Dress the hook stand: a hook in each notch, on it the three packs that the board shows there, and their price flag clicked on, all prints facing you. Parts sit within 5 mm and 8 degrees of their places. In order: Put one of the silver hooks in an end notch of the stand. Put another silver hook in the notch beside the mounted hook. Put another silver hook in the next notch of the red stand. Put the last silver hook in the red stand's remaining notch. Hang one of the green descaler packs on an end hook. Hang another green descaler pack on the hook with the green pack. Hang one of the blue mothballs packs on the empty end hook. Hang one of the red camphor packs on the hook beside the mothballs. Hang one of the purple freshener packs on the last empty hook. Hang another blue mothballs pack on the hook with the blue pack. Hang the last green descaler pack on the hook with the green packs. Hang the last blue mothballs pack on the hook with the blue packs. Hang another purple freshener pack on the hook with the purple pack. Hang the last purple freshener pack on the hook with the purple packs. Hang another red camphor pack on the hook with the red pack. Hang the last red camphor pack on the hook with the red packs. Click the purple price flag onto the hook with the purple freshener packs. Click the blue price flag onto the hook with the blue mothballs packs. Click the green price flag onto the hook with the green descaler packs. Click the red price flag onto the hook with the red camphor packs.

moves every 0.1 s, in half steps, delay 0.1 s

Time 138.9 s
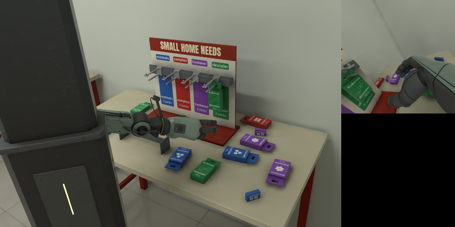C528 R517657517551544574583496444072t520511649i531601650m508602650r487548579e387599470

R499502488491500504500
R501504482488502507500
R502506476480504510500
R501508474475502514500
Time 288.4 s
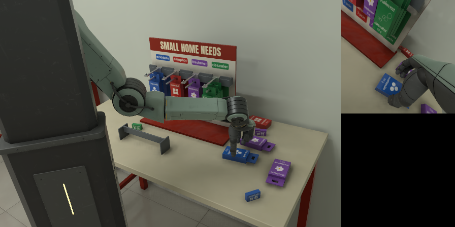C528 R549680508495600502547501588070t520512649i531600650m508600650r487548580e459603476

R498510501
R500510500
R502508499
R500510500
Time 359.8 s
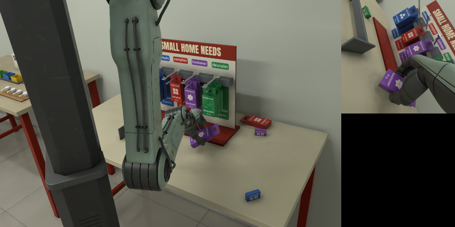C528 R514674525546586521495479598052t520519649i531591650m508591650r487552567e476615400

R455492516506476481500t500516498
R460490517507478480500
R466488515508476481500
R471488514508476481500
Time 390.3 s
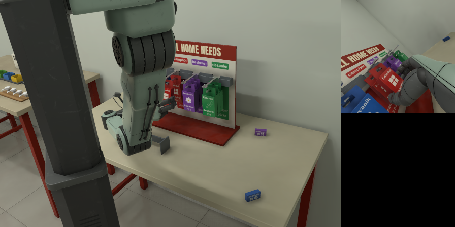C528 R482653570564504577577486437054t520517649i530592650m508588650r487552568e458637470

R506500508
R506498508
R506498508
R506500508
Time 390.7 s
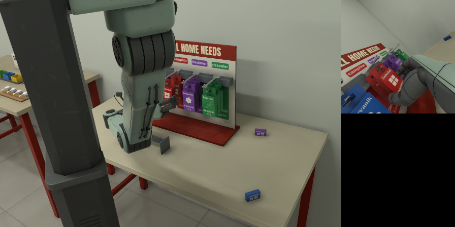C528 R483653572564504577577486437054t520517649i530592650m508588650r487552568e458636472

R506500508
R506500508
R507500510
R507500510
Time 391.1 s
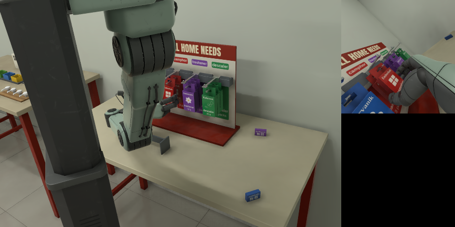C528 R485653574564504577577486437054t520517649i530592650m508588650r487552568e458635473

R506498508
R508498507
R509500508
R506502508
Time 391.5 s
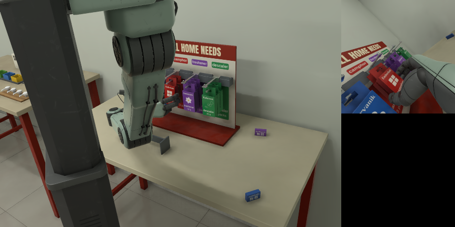C528 R486653576564504577577486437054t520517649i530592650m508588650r487552568e459634475

R502504503
R503504500
R502502499
hold
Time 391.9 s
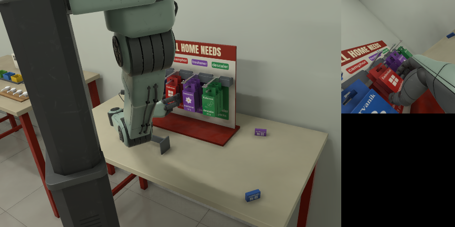C528 R487654577564504577577486437054t520517649i530592650m508588650r487552568e459633476

hold
hold
hold
R500500500
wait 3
Rt501510499i500496500m500495499
Rt500502500i500499500m500499500
Rt500499500i500501500m500501500
hold
Rt500499500i500501500m500501500
Ri500501500m500501500
Rt500496500i500504500m500504500
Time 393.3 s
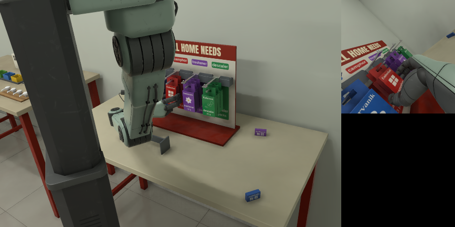C528 R487654577564504577577486437058t520515649i531594650m508590650r487552568e459633476

Rt500494500i500507500m500510500r500498505
Rt500496500i500505500r500499506
Rt499500500r500499506
Rt500502500m500502500r500499506
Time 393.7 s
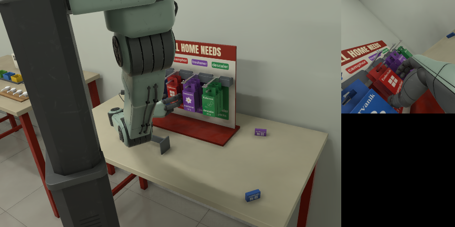C528 R487654577564504577577486437070t520510649i531600650m508599650r487551573e459633476

Rr500498505
Rr500498504
hold
hold
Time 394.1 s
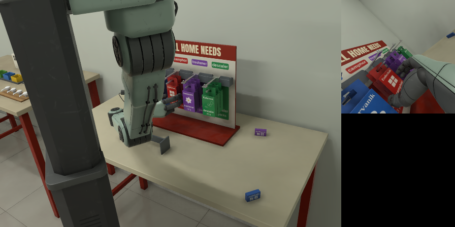C528 R487654577564504577577486437069t520512649i531600650m508600650r487548579e459633476

R490498483
R479498466
R469502448500498500500
R467502435
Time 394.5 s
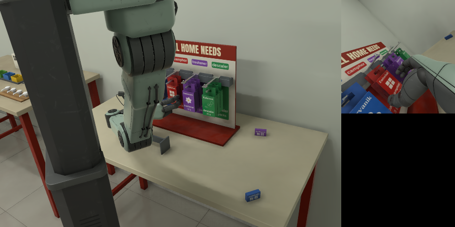C528 R484654572563504577577486438069t520512649i531600650m508600650r487548579e459636472

R478504437503494500500
R497504442503492500500
R522502449503488498500
R540502453503484498500
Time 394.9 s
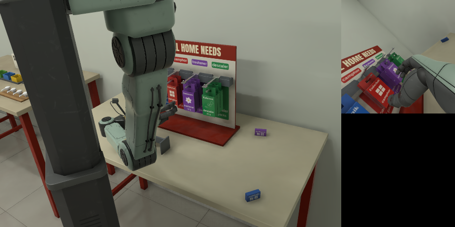C528 R480654558559504581580487442069t520512649i531600650m508600650r487548579e462643458

R553502451501482494500
R561498447498482491500
R568496444493484488500
R572496446492486486500
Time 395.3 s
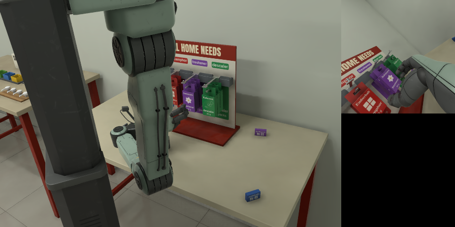C528 R492654547547503588587483454069t520512649i531600650m508600650r487548579e474650437

R576496451491490484500
R579496456488494484500
R580496460485496484500
R581496462485500484500
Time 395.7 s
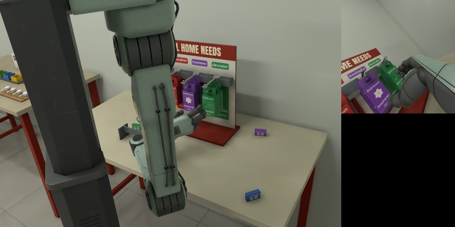C528 R509653537541507591588469463069t520512649i531600650m508600650r487548579e483651416

R581500465486502485500
R582504466485504486500
R582502466482506486500
R579498466482508486500
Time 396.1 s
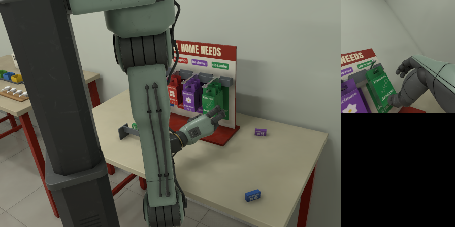C528 R527653529542513590583455467069t520512649i531600650m508600650r487548579e482649403

R580500473482508486500
R583500481480508487500
R584500489480508487500
R588498497480508487500
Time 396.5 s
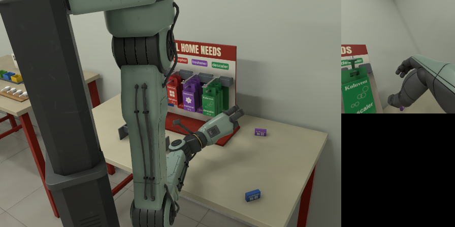C528 R545653523548522585577442472069t520512649i531600650m508600650r487548579e476648399

R589498506480506487500
R588498514480502487500
R581496522478500487500
R574496525475496486500
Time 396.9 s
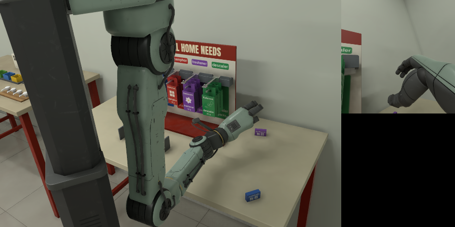C528 R564653525552530580570431480069t520512649i531600650m508600650r487548579e472650407

R564496529475492486500
R554494532475488486500
R544494535475486486500
R536494535476486488500
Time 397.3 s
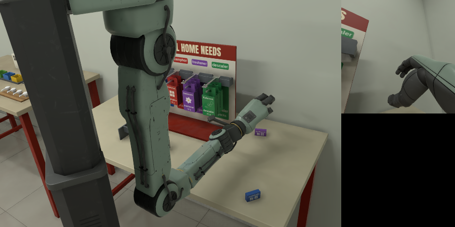C528 R577652531549539578563422500069t520512649i531600650m508600650r487548579e476651417

R529494528479488488500
R522494523484488489500
R518494521486488491500
R520494520486488491500
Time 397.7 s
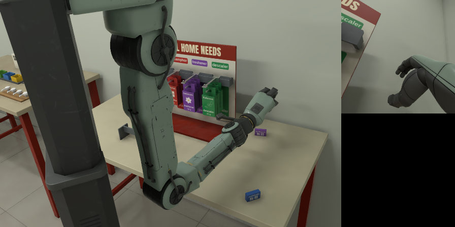C528 R582651537545547576555418518069t520512649i531600650m508600650r487548579e482651424

R522494523482486489500
R522494526478484487500
R521496524476482485500
R517496522478480484500
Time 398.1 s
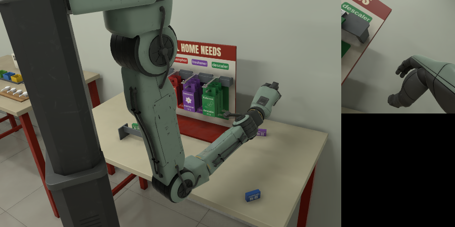C528 R587650543541554573544418536069t520512649i531600650m508600650r487548579e488651430

R514494522478480484500
R512494519478480487500
R507496520478480487500
R503496520479480486500
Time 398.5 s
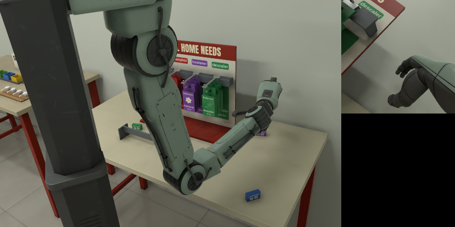C528 R589649547537562569527422556069t520512649i531600650m508600650r487548579e496649435

R497494522480478487500
R495494524479478488500
R494496525479478488500
R491496524479476488500
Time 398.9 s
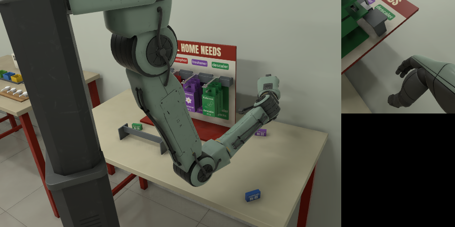C528 R589649552533569564508430571069t520512649i531600650m508600650r487548579e504647441

R490496523480476487500
R488496521480476487500
R486496521480476490500
R487496520480476490500
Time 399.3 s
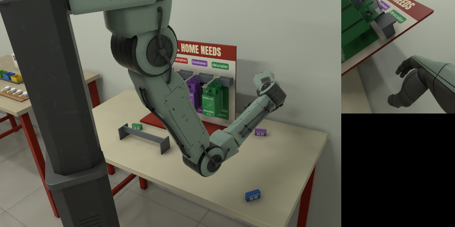C528 R586648557529576558488443581069t520512649i531600650m508600650r487548579e511644447

R488496517480476490500
R488496517478476491500
R486494518478476491500
R486494518480476493500
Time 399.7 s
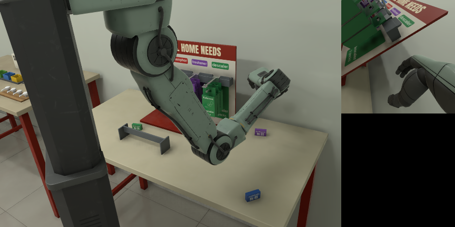C528 R583648561525583551468458585069t520512649i531600650m508600650r487548579e519639454

R484494519480476493500
R486492518478476494500
R484492519478474497500
R484492519479474498500
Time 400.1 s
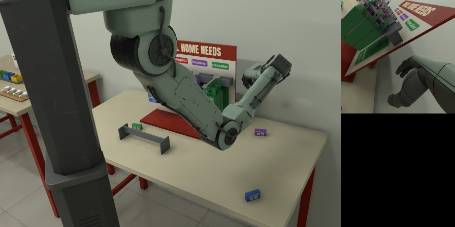C528 R579647564521589541450474583069t520512649i531600650m508600650r487548579e525632462

R484492519479476498500
R483494518478478501500
R485496516476478505500
R489496516476480508500
